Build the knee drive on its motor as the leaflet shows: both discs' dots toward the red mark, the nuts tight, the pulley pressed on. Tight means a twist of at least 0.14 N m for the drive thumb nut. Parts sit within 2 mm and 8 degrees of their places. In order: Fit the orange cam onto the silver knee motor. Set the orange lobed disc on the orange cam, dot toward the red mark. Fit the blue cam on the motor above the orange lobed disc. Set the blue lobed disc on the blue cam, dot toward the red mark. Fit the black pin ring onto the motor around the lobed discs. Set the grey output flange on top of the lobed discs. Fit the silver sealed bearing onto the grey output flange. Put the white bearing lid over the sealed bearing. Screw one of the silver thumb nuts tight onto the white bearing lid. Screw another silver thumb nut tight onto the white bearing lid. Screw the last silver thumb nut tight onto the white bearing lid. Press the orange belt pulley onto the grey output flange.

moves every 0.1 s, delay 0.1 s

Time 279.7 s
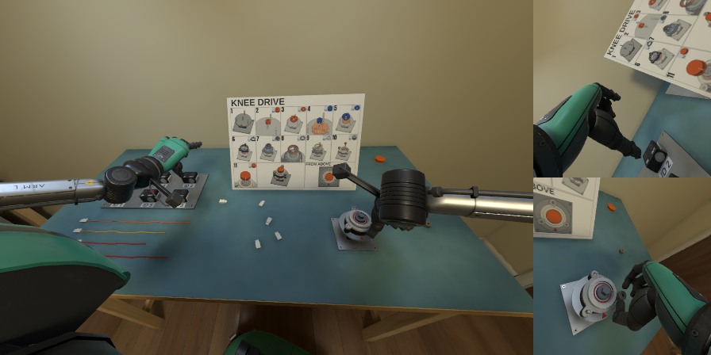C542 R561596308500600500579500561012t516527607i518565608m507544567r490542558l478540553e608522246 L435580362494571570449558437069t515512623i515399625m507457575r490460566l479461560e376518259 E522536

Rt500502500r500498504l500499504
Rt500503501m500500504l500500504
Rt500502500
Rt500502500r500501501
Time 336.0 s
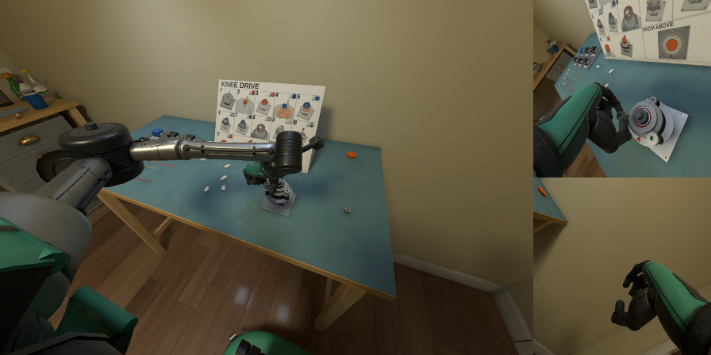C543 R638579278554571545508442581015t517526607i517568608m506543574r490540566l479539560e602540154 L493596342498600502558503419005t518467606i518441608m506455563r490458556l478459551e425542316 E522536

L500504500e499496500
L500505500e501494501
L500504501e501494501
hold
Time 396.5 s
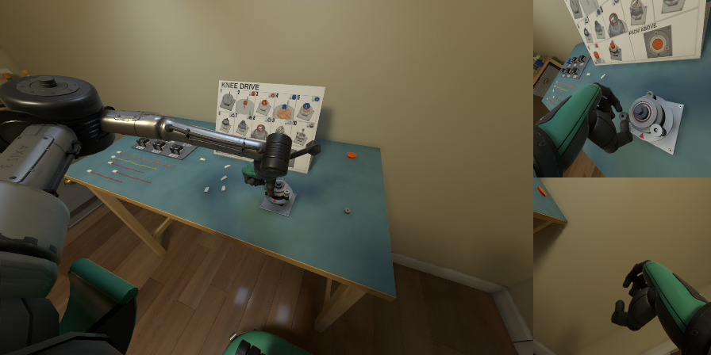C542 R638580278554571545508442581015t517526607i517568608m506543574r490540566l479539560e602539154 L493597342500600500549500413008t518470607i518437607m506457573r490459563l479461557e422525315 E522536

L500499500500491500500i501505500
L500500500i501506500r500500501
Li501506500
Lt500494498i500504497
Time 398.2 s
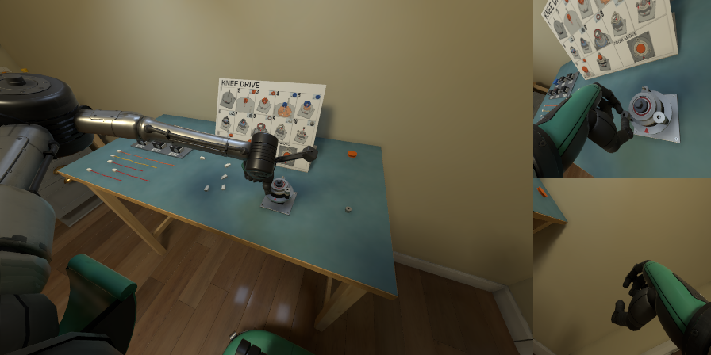C543 R638578278555571545508442581015t517526607i517568608m506543574r490540566l479539560e602539154 L493595342500600500514500401003t521467607i518442609m507457565r490459557l478459553e415523312 E522536

L504501501500526500500e480501488
L505501500500524500500t498477485m500499499r499499499e485500490
L506501500499516500500
hold
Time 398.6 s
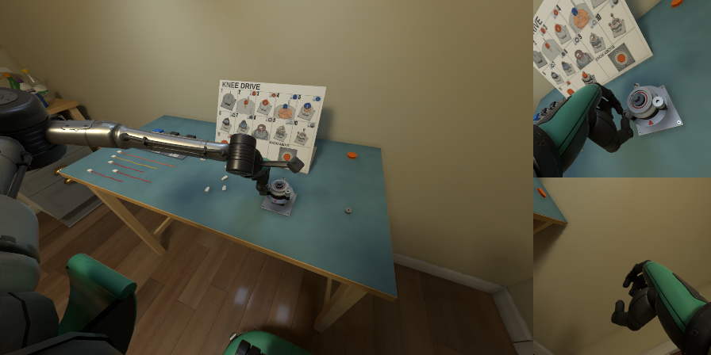C542 R638579278555571545508442581015t517526607i517568608m506543574r490540566l479539560e603539154 L493596343500600500479500402002t522466606i518442609m507455563r490458557l478458551e407525307 E522536

hold
L506501499500501500500t499477484r500499499
hold
hold
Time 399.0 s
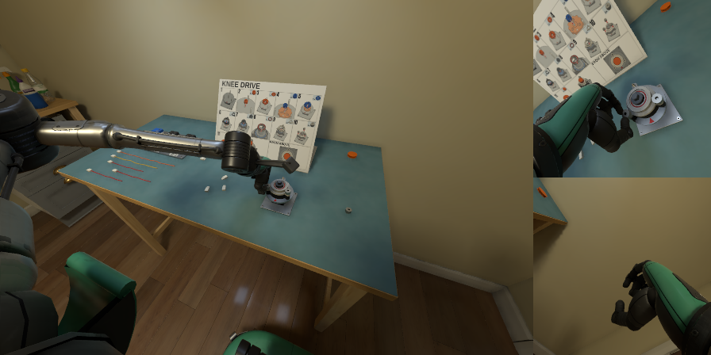C543 R638579278555571545508442581015t517526607i517568608m506543574r490540566l479539560e603539154 L493596343500600500474500403002t522466607i518442609m507455563r490458556l478458551e405525306 E522536

L509501498500498500500t499482490i504517488
L511502497500495500500t499494497i501507497
L512502498499496500500t500501500i500499500
L511502498499498500500t501502500
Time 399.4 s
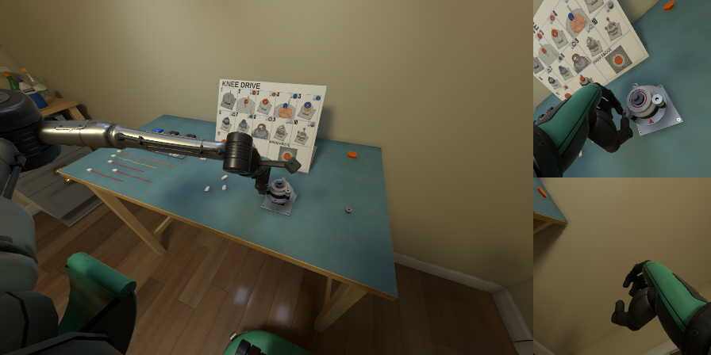C543 R638578278555571545508442581015t517526607i517568608m506543574r490540566l479539560e603539154 L493596343500600501477501403002t521466607i518442609m507455563r490457556l478458551e406525307 E522536

Lt502502500i500498499
Lt502502500i500499499
Lt500505500i500495499m500501502r500501502l500501501
Lt498503500i500494499m500501505
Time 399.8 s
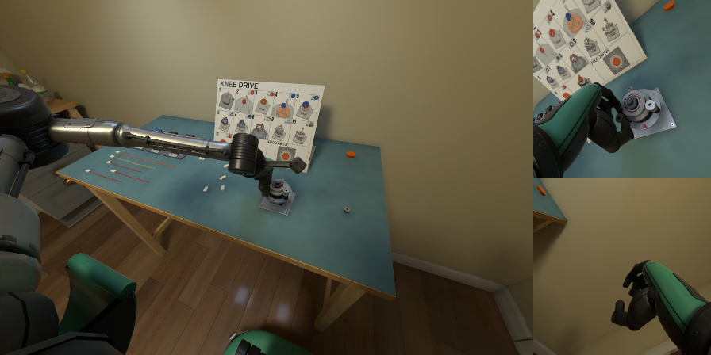C543 R638579278554571545508442581015t517526607i517568608m506543574r490540566l479539560e602539154 L495596342500600500480500402006t522468607i518440609m507455563r490457556l478458551e407525308 E522536

Lt497501499m500500506r500501505l500501504
Lt497499500m500500506l501501503
L500500500500497500500t497499500i499499500m500501507r500501508l501502507
L497499500500484500500t499496499i500504499m500501505r500501505l501501505
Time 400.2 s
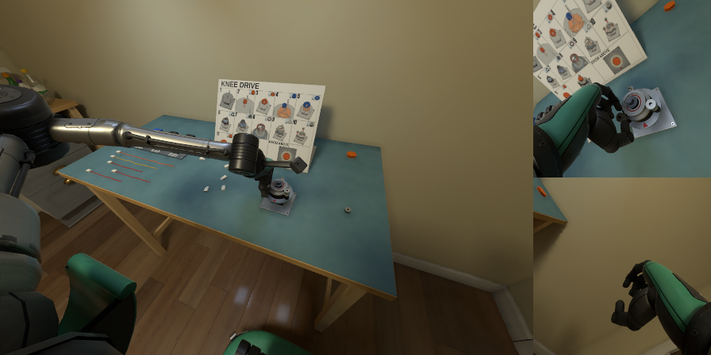C543 R638579278554571545508442581015t517526607i517568608m506543574r490540566l479539560e602539154 L495596342500600500480500402011t519471606i518434607m507455569r490459560l478460554e408525308 E522536

L495498500500470500500t500491497i501509497m500501500r500501502l501500502
L497498500500463500500t501486494i502513494m500500497r500500497l501499498e531495515
L499499500501461501500t500501500i500500501m500500501r500500501l500500501
L500499500501460501500t500503501i499496502
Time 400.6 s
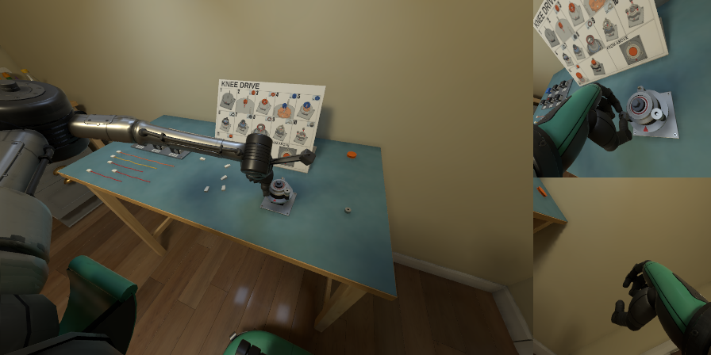C542 R638579278555571545508442581015t517526607i517568608m506543574r490540566l479539560e602539154 L494597342501600499515499401004t518467606i518440606m507457571r490460564l479461557e415525312 E522536

L500500500500463501500t501499499i500500501e532501512
L501500500500477501500t502489495i502511495m500500499r500500499l500500499
L500499500500491501500t502480489i504520488m500500497r500500497l501500497
L499499500500498500500t503478488i504519488
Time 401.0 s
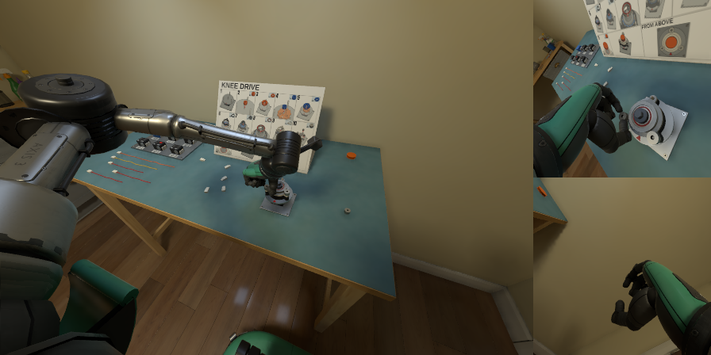C542 R638580278554571545508442581015t517526607i517568608m506543574r490540566l479539560e602540155 L494597342500600500558500418006t517468606i518438607m507457574r490460565l478461559e428525317 E522536

Lt503477487i504520487m500500497r500500497l501499497
L500499501t503480489i504518489m500500497r500500497
L500500501500502500500t503479487i504519487m500500497l501499498
L499500501500510500500i504519487m500500497r500500497l500500498
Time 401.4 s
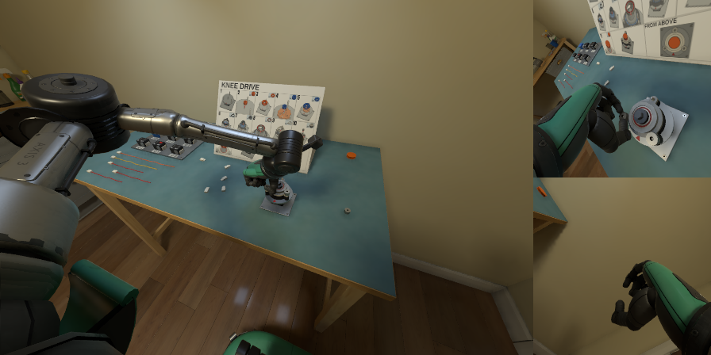C542 R638580278554571545508442581015t517526607i517568608m506543574r490540566l479539560e602539154 L494597342500600500561500421003t517467606i518441608m507457569r490460561l479460555e428525317 E522536

L499500501500519500500t504477485i505521485m500500497l500500498
L499500502500524500500t503477485m500500497r500499497l500500498
L500501502500525500500m500500497l500499498
L501501502500525500500m500499498r500499498
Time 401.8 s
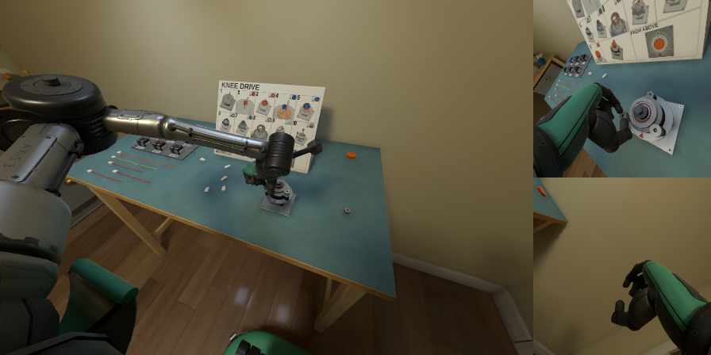C542 R638580278554571545508442581015t517526607i517568608m506543574r490540566l479539560e602539155 L494596342500600500541500409003t520467607i518441608m507457566r490460558l479460553e422525315 E522536

L501501502499526500500e479499490
L502501503499526500500
L503501502500526500500t497477485m500499499r500499499l500499499
L504501502500527500500
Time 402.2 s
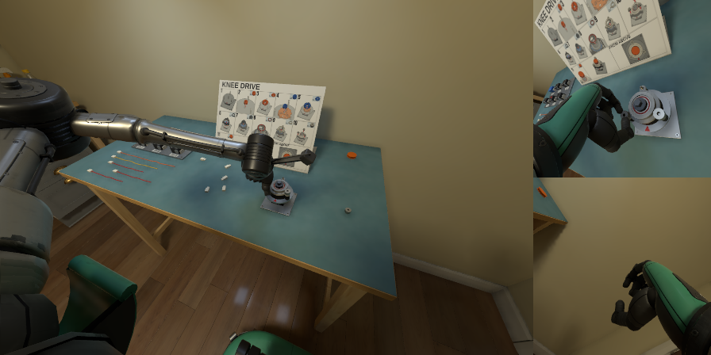C542 R638579278555571545508442581015t517526607i517568608m506543574r490540566l479539560e603539155 L493596342500600500506500400003t522466606i518441608m507456564r490459557l478459551e413524311 E522536

L505501502500525500500
L505502501500516499500
hold
L505502500499503500500
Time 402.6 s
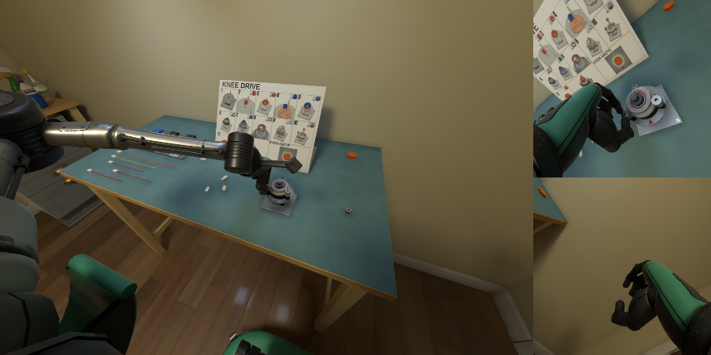C542 R638579278555571545508442581015t517526607i517568608m506543574r490540566l479539560e603539154 L493596343500600501476501403003t523466606i518441608m507455563r490458556l478458551e406526307 E522536

hold
hold
L507502499500498500500t497483490i504517488r500499500e509495505
L509502499500496500500t498494497i501506497e512495507
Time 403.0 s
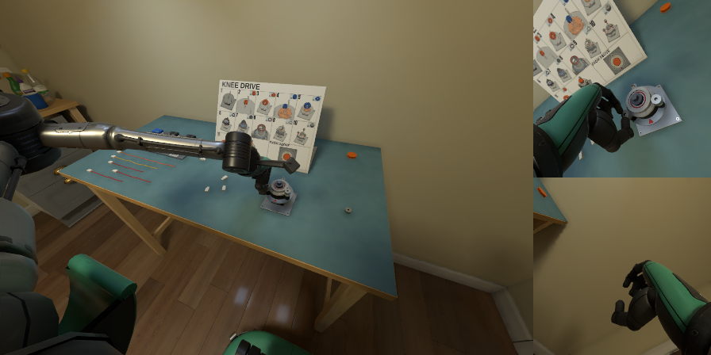C542 R638579278555571545508442581015t517526607i517568608m506543574r490540566l479539560e603539154 L493596343500600500474500403003t522466606i518441608m507455563r490458556l478458551e405526306 E522536

L509501499500496500500t500501500i500499500r500501500
L508502499499498500500t501501500r500501500
Lt503502500i500498500
L502501500t502503501i500498500
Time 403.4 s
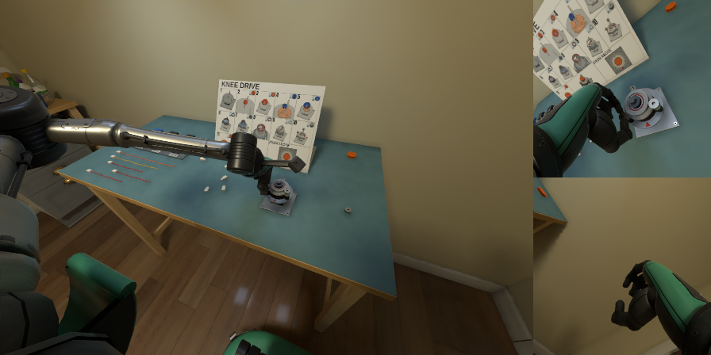C543 R638579278554571545508442581015t517526607i517568608m506543574r490540566l479539560e602539154 L494596342500600500480500402005t521467607i518440608m507455563r490458556l478458551e407525308 E522536

Lt501504501i500497500
Lt500502500i499496500
Lm500500501
Lt497499499m500501505r500502503l500501501
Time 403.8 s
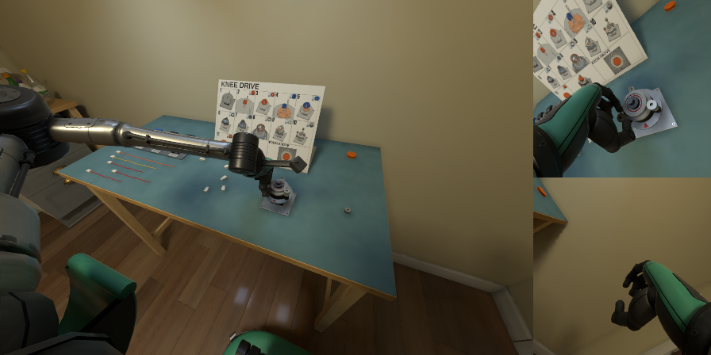C543 R638579278554571545508442581015t517526607i517568608m506543574r490540566l479539560e602539154 L495596342500600500480500402010t523471607i518437608m507455563r490458556l478458551e408525308 E522536

L500499500t496499500m500502507r500501506l501502505
L500492500m500502508l501503505
L498483502501500500500t498500500i500501500m500500506r500500503l501502506
L487474515506503501500t499500500m500499504r500500502
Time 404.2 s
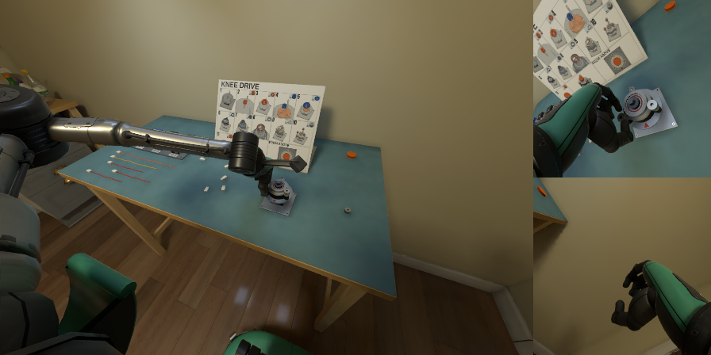C543 R638579278554571545508442581015t517526607i517568608m506543574r490540566l479539560e602539154 L495595342500600500480500402009t519470607i517435608m507457570r491460561l479460554e407524308 E522536

L474469528512507501500r500500502l500500503
L460472532522512502500t499500500
L450479528530514504500m499500501r499500502
L443486522532513506500r499500502l500500501
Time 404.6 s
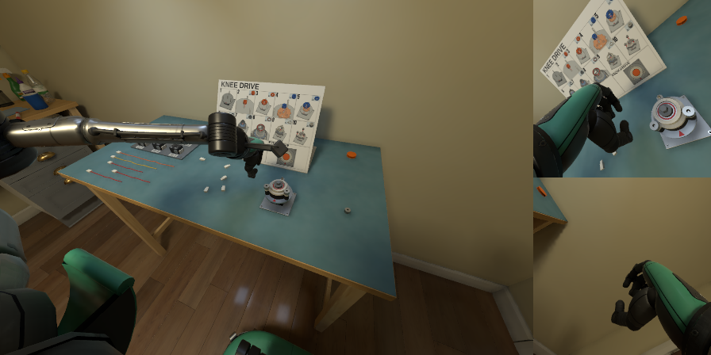C543 R638579278554571545508442581015t517526607i517568608m506543574r490540566l479539560e602539154 L485583353499598518470517406009t518470607i518436608m507456573r491459563l479461558e396526299 E522536

L440491517530511508500
L438495512525508508500e467532429
L437499507520505507500r500500501e477529429
L442500501515502505500e487524436
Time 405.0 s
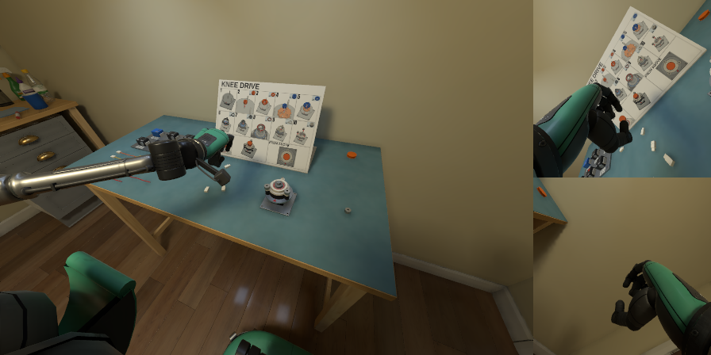C543 R638579278554571545508442581015t517526607i517568608m506543574r490540566l479539560e602539154 L460578362496582557453549427009t518470607i518436608m506456574r490460565l478461559e378539272 E522536

L449501497510501503500
L463501495506500501500
L476500496
L489500498
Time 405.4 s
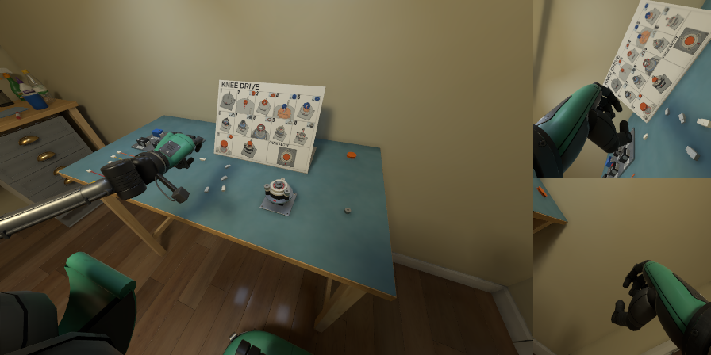C542 R638579278554571545508442581015t517526607i517568608m506543574r490540566l479539560e602539154 L438578362493571570448557436009t518470607i518436608m506456574r490460566l478461559e374547250 E522536

L496500499
hold
hold
hold
B504506500
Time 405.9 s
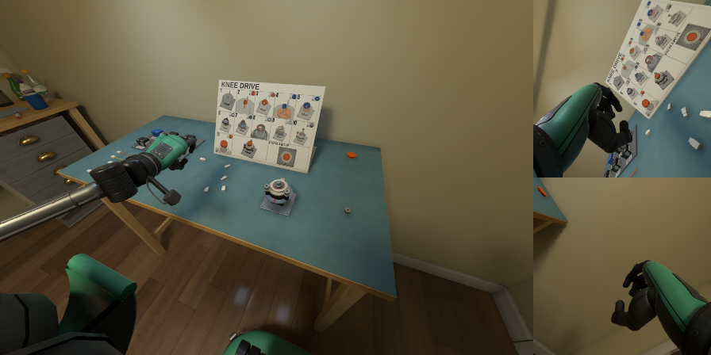C543 R638579278554571545508442581015t517526607i517568608m506543574r490540566l479539560e602539154 L435578361493571570449558437009t518470607i518436608m506456574r490460566l478461559e374547246 E522536

B510517500
B516529500
B522539501
B527547501
